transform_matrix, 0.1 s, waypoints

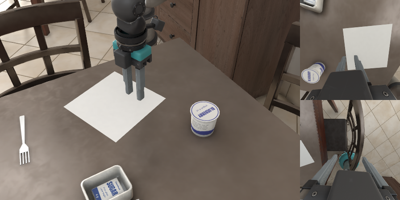R 400 20 1015, 0 0 -100, 0 -100 0, 80. L 234 517 844, 1 0 -100, 42 -91 0, 26. Camera 433 1040 1338, -30 -66 -68, -90 44 -2
right matrix: 1.000 -0.001 0.000 0.400 -0.001 -1.000 0.000 0.020 0.000 0.000 -1.000 1.015; gripper: 0.080
left matrix: 0.908 0.419 0.010 0.234 0.419 -0.908 0.001 0.517 0.010 0.003 -1.000 0.844; gripper: 0.026

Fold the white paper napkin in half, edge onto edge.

left matrix: 0.908 0.419 0.011 0.230 0.419 -0.908 0.002 0.525 0.011 0.003 -1.000 0.807
